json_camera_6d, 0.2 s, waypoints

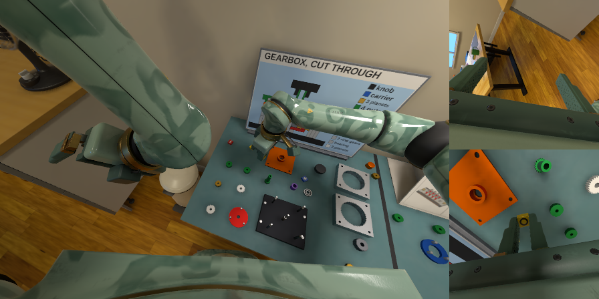R 135 19 567, -1 56 83, -70 59 -40, 17. L -232 29 301, -85 24 47, 53 32 78, 110. Base. Camera 1312, 0 -56 -83
{"right": {"position": [0.135, 0.019, 0.567], "rotation": [0.716, 0.584, -0.382, -0.698, 0.591, -0.404], "gripper": 0.017}, "left": {"position": [-0.232, 0.029, 0.301], "rotation": [-0.034, -0.916, 0.399, 0.530, 0.322, 0.785], "gripper": 0.110}, "base": [0.000, 0.000, 0.000]}

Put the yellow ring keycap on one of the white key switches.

{"right": {"position": [0.175, 0.037, 0.540], "rotation": [0.733, 0.567, -0.376, -0.680, 0.603, -0.417], "gripper": 0.000}, "left": {"position": [-0.231, 0.030, 0.300], "rotation": [-0.034, -0.916, 0.399, 0.530, 0.322, 0.785], "gripper": 0.110}, "base": [0.000, 0.000, 0.000]}
